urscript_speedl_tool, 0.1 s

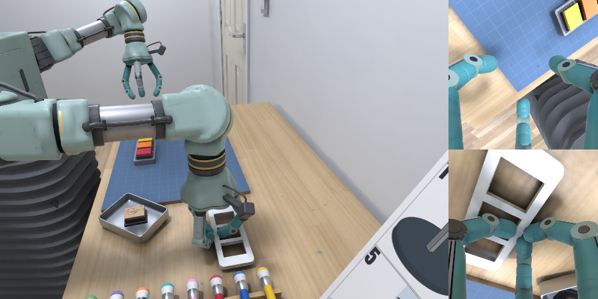R -35 403 421, 0 100 0, -98 0 -18, 6, tips 0 -17 133, 7 5 132, -6 5 133. L -261 287 931, 9 94 -33, 16 -34 -93, 65, tips 0 40 147, 35 -20 146, -35 -20 147. Base. Camera 412, -2 47 88, 100 3 0

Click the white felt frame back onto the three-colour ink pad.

speedl(in_tool([-0.003, -0.001, -0.039, 0.00, 0.00, 0.00]), a=5) # right
rq_move(255) # right
set_thumb([0.000, 0.000, 0.000]) # right
set_index([-0.010, -0.009, 0.001]) # right
set_middle([0.000, 0.000, 0.000]) # right
speedl(in_tool([0.000, 0.000, 0.000, 0.00, 0.00, 0.00]), a=5) # left
rq_move(138) # left
set_thumb([0.000, 0.000, 0.000]) # left
set_index([0.000, 0.000, 0.000]) # left
set_middle([0.000, 0.000, 0.000]) # left
set_base([0.000, 0.000, 0.00])
